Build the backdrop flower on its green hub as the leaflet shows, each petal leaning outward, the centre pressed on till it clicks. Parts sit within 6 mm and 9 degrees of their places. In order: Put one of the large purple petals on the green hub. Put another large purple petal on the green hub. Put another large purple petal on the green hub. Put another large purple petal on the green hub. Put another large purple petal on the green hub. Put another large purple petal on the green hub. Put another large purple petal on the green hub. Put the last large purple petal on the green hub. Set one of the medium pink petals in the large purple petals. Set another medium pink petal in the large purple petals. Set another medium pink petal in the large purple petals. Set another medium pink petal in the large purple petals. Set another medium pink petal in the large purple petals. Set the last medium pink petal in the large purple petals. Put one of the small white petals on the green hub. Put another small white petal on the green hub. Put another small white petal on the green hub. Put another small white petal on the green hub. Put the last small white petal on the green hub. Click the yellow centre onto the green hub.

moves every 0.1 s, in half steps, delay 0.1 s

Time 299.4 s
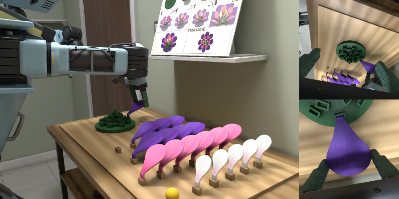C512 R488568538518598510446501584088e487514455 L421535557525590463579502561110e341511608

hold
R500498500
R500484500e503486499
R500468500e504474501
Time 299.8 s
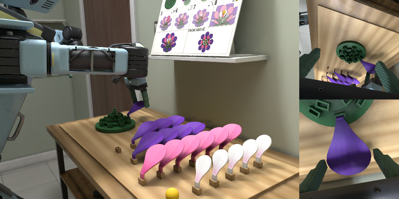C512 R488568538519598510446501584092e487514455 L421535557525590463579502561110e341511608

R501456496
R504450489
R506464468497500503500
R508484442496500505500
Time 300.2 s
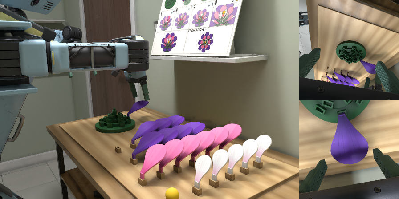C512 R488559537519598510446501584092e488508454 L421535557525590463579502561110e341512608

R513496410496500507500
R514500387495500509500
R516502373495500509500e525500386
R517500371495500511500e516496381
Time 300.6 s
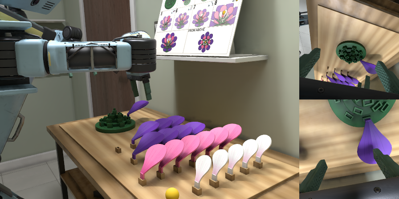C512 R491557518514599508446501584092e493509438 L421535557525590463579502561110e341512608

R517500371493500510500e506500380
R515502369493500510500e496502377
R516502373493500510500
R515504385493500508500
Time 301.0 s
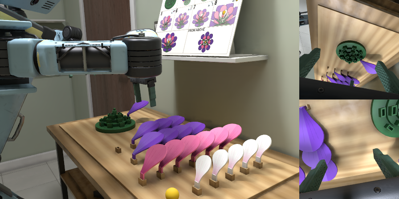C512 R494557490507600504446500584092e495508411 L421535557525590463579502561110e341512608

R511516411496500507500
R508532440496500505500
R505550470
R501562490
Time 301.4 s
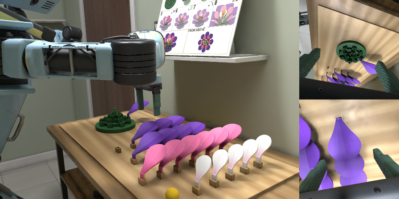C512 R497560470502600501446500584092e491510393 L421535557525590463579502561110e341512608

R501556498
R501540498
R500520500e500502500
R500508500e501494503
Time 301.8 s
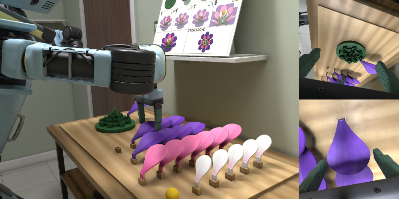C512 R497572468501600500446501584092e491515391 L421535557525590463579502561110e341512608

Re501494498
hold
hold
R500500500499500502460
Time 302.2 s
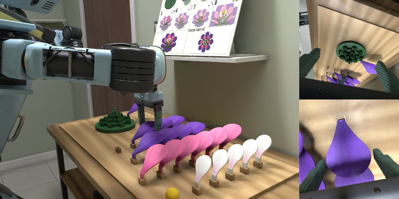C512 R497573468501600500446501584092e491514391 L421535557525590463579502561110e341512608

R500500500499500502460
R500500500500500500460
R500500500500500500490
R500496500500500500490
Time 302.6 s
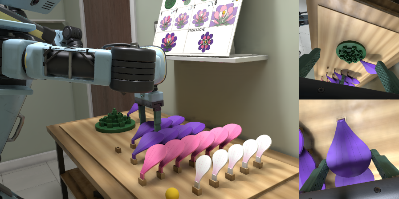C512 R497573468501600500446501584082e491514391 L421535557525590463579502561110e341512608

R500478500501500498490
R499456502
R496432513500496500500
R491420531500492500500
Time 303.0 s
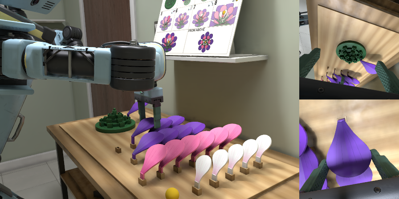C512 R497568468502600500446501584082e491512391 L421535557525590463579502561110e341512608

R480432559500486500500
R470454585500478500500
R463478606500472500500e519486608
R457494619501468498500e512490617
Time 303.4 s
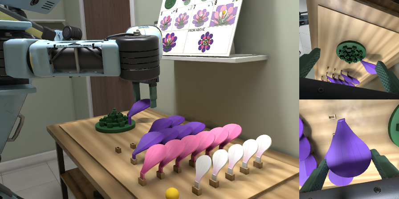C512 R493554481502600501437500578082e494508404 L421535557525590463579502561110e341512608

R456500622503466499500e502498622
R455500624503466499500e492498621
R458500623503468499500e482498620
R458500623503466499500e472496617
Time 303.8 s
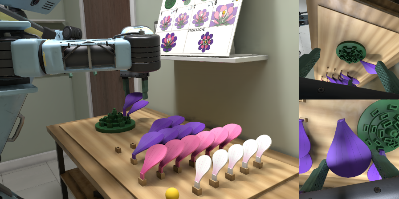C512 R483553507502600501420501559082e495506431 L421535557525590463579502561110e341512608

R456502622503466499500e462498616
R458500623504468499500e453496613
R461500613504470499500e447496605
R466502598503474499500e446496588
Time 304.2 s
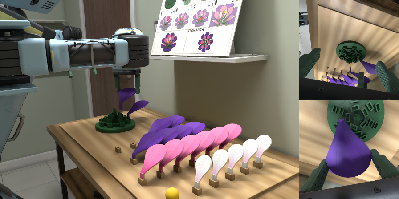C512 R473553535501600503407500537082e486505457 L421535557525590463579502561110e341512608

R475510574503480499500
R486520546503488499500
R495530522502494501500
R500538506
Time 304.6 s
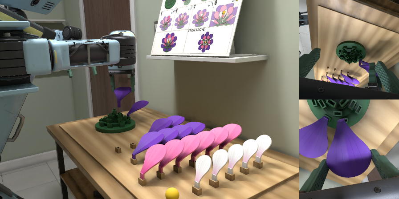C512 R467555551501600504403500522082e476506472 L421535557525590463579502561110e341512608

R503534499
R501526498
R500514500
hold
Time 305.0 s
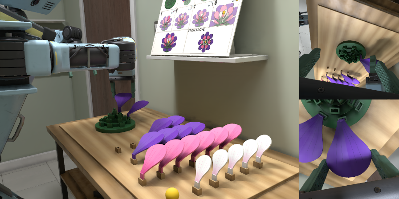C512 R467562552501600504402500521082e476510473 L421535557525590463579502561110e341512608

hold
R500502500
R500506500498498499500
R500514500
R500518500
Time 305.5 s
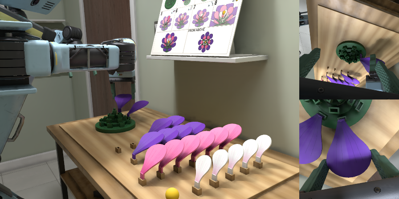C512 R467563552501600504402500521082e475510473 L421535557525590463579502561110e341512608

R500522500
R502524501498500499500
R502516501
hold
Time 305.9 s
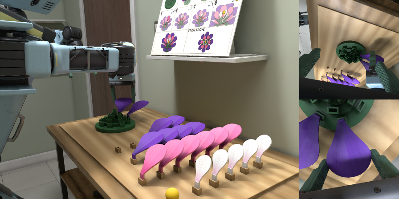C512 R467568552501600503402500521082e475513474 L421535557525590463579502561110e341512608

hold
R500500500500500500514
R500500500500500500510
hold
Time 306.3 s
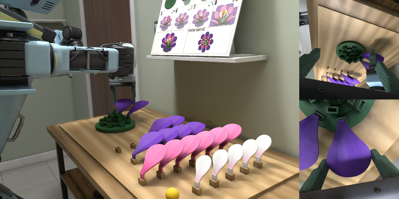C512 R467568552501600503402500521091e475513474 L421535557525590463579502561110e341512608

hold
R500498500
R500482500
R501462498
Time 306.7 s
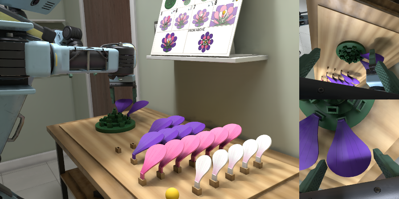C512 R467568552501600503402500521092e475513474 L421535557525590463579502561110e341512608

R508444488500504500500e511464493
R515440473500508500500
R529456446500516500500
R543478421499524502500
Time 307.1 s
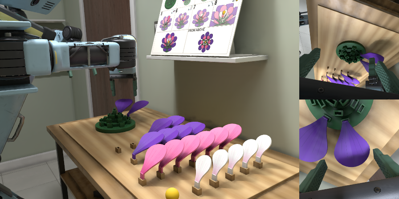C512 R469558549501600503403501524092e477507471 L421535557525590463579502561110e341512608

R555492402497530501500
R559500391497532501500e552500393
R561502385499534502500e546498384
R563500383500534500500
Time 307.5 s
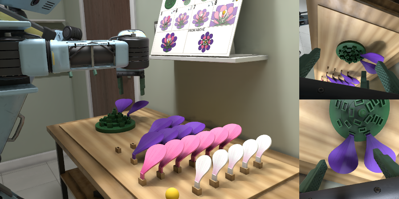C512 R480555529501600502410500544092e489507451 L421535557525590463579502561110e341512608

R563502385497534501500
R563500383497534501500
R563502383497534501500e508500385
R561502385497534501500e500496391
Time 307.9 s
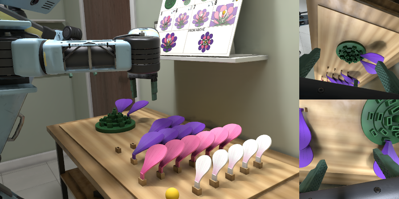C512 R494555503501600501425500566092e495508426 L421535557525590463579502561110e341512608

R555500398497532501500e493498406
R547502414498526499500e490500424
R533518439500518500500
R519538464500510500500
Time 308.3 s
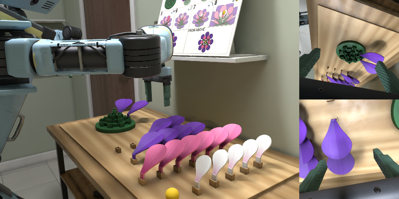C512 R506555481501600500442500582092e494507404 L421535557525590463579502561110e341512608

R509558484
R503570497
R500562500
R500544500500502500500
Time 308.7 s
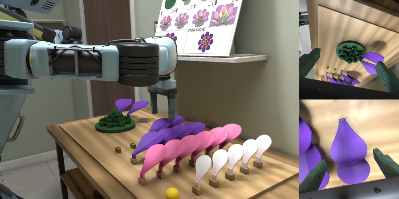C512 R509567476501600500446500584092e493512400 L421535557525590463579502561110e341512608

R500524500
R500508500500500500500
hold
hold
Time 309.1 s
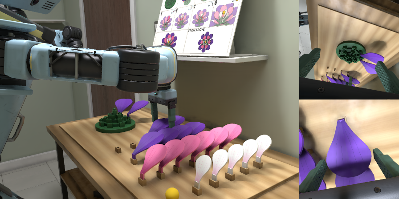C512 R509573476501600500446500584092e493515400 L421535557525590463579502561110e341512608

R500500500500500500460
R500500500500500500460
R500500500500500500460
R499500502500500500490
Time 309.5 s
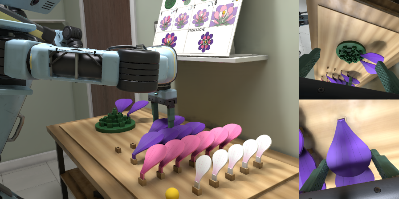C512 R509573476501600500446500584082e493515400 L421535557525590463579502561110e341512608

R500490500500500500490
R500472500500500500490
R499448502e503474503
R497428503500498500500e503464503
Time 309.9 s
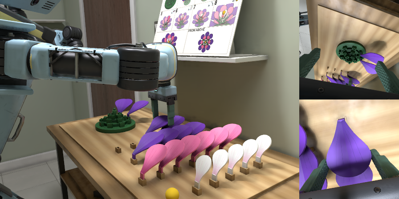C512 R509569476501600500446501584082e493514400 L421535557525590463579502561110e341512608

R485416514500490500500
R469418534500480500500
R449436556500466500500
R432462577500452500500
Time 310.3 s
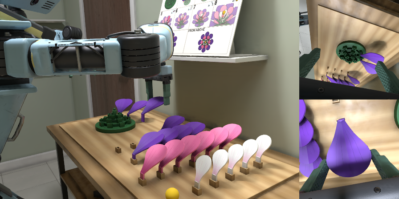C512 R504551481502600501437500578082e494507403 L421535557525590463579502561110e341512608

R420484588500444500500e508488584
R414494595500442500500e503490593
R412500596502442501500e496496601
R410502596502440501500e489498603
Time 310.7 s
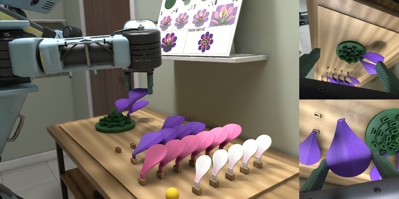C512 R486548501501600501411500545082e496504422 L421535557525590463579502561110e341512608

R412500596503438499500e481498603
R412500596503440499500e473500607
R411500598502440501500e465500606
R412502596502440501500e455498605
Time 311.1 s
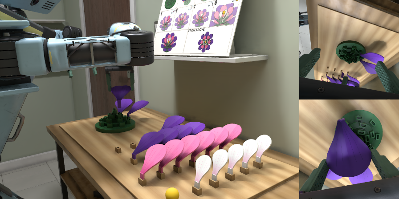C512 R466548522500600502400500499082e491503445 L421536557525590463579503561110e341512608

R415496593504442501500e450492595
R419502586502446501500
R434510572502456501500
R453522550502468501500
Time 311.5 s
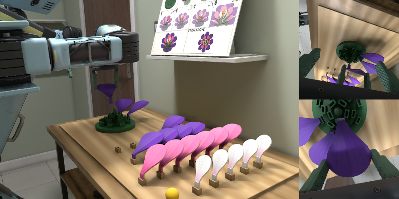C512 R448548542498600503410500457082e480503468 L421535557525590463579502561110e341512608

R474540530502482501500
R490554512503492499500
R499554504
R502544501500500500500
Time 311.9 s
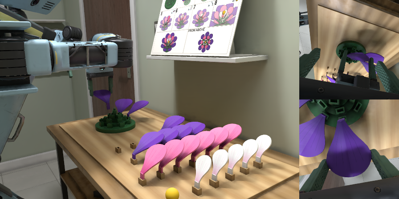C512 R442558548498600503416500446082e474507475 L421535557525590463579502561110e341512608

R501530498
hold
hold
hold
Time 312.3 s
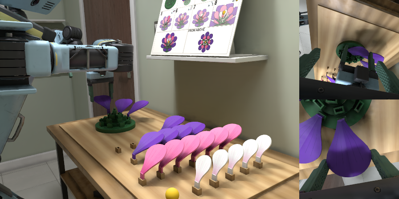C512 R442563547498600503416500446082e474511475 L421535557525590463579502561110e341512608

R502504501
R502508501
R500514500
R500518500
R500522500498500499500e497502503
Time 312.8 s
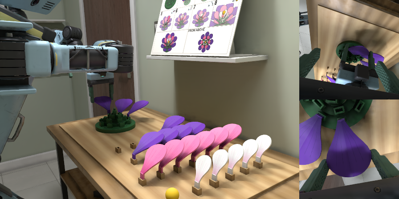C512 R442564548498600503416500446082e474512475 L421535557525590463579502561110e341512608

R499524502
R500514500
R500506500
hold
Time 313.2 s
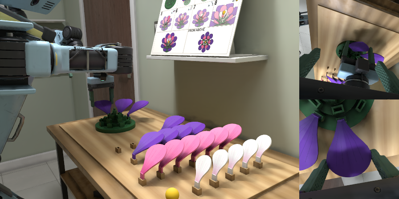C512 R442569548498600502416500446082e473513475 L421535557525590463579502561110e341512608

hold
R500500500500500500514
R500500500500500500510
hold
R500500500
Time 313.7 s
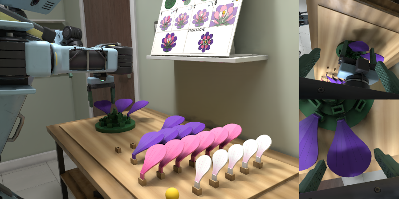C512 R442569548498600502416500446095e473513475 L421535557525590463579502561110e341512608

R500490500
R500472500
R506452495500504500500
R516440488500510500500
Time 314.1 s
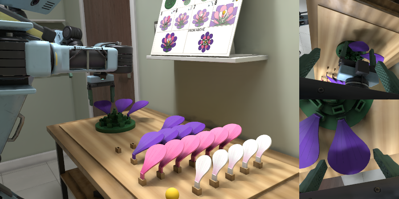C512 R442566548498600503416500446092e473512475 L421535557525590463579502561110e341512608

R534448473502520501500
R557468453504532501500
R579486434504544501500e556494419
R593496424504554501500e557498404
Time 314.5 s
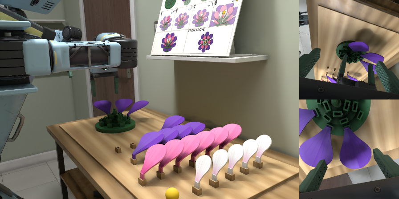C512 R450555542499600504408501460092e480508468 L421535557525590463579502561110e341512608

R599500417504558501500e551502396
R601500416504558501500e544504392
R601502418504558501500e534504395
R601500418504558499500e525504399
